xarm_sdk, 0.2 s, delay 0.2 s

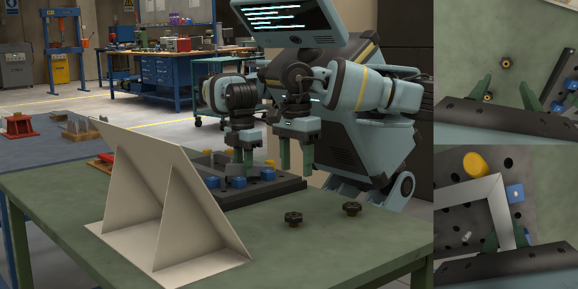R 506 124 71, 1 0 -100, -1 100 0, 29. L 542 375 138, 1 0 -100, 1 -100 0, 62. Base. Camera 1335 1242 465, -54 -81 -22, -83 56 -5
right.set_servo_cartesian([505.7, 123.9, 70.5, 179.7, 0.7, -179.4])
right.set_gripper_position(221)
left.set_servo_cartesian([541.8, 374.8, 137.9, 180.0, -0.4, 0.5])
left.set_gripper_position(477)
base.move(0.0, 0.0, 0.0)

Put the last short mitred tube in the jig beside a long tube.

right.set_servo_cartesian([506.5, 121.9, 64.4, 179.9, 0.1, -179.3])
right.set_gripper_position(0)
left.set_servo_cartesian([543.8, 375.1, 137.1, 179.9, -0.3, 0.5])
base.move(0.1, 0.0, 0.0)
